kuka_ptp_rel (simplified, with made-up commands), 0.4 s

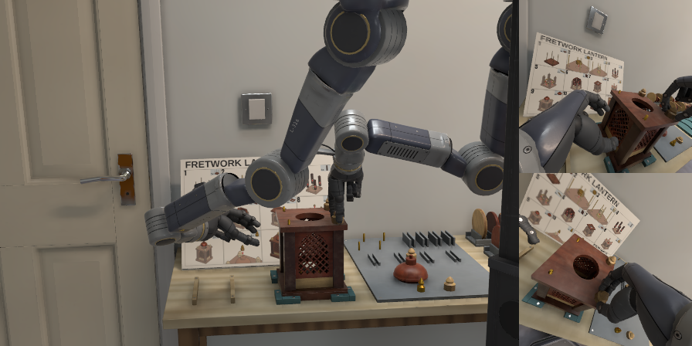R joints -14 20 -50 92 -23 -108 89, 390 10 186, 0 0 -100, 82 -57 1, 17, tips 14 30 124, 24 63 125, 6 61 125, -10 43 56, -22 42 51. L joints 22 38 8 23 65 -93 -60, 502 165 144, -35 -80 -49, -84 51 -22, 51, tips 15 -14 125, 24 -80 126, 6 -80 126, -10 -40 66, -21 -39 59. Torso joints 772. Base. Camera -661 887 581, 82 -53 -21, -54 -84 -3

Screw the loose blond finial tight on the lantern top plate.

R: PTP_REL {A1 9.34, A2 -7.10, A3 -3.61, A4 6.98, A5 -2.29, A6 11.99, A7 -18.61}
R: GRIP(24.6)
R: SET_thumb({thumb_x -3.7, thumb_y -21.4, thumb_z 5.8})
R: SET_index({index_x 1.7, index_y 13.8, index_z 3.6})
R: SET_middle({middle_x -0.4, middle_y 12.4, middle_z 3.7})
R: SET_little({little_x -0.2, little_y -1.5, little_z 0.0})
L: PTP_REL {A1 -0.06, A2 -0.17, A3 0.01, A4 0.34, A5 0.02, A6 -0.03, A7 0.14}
L: GRIP(51.4)
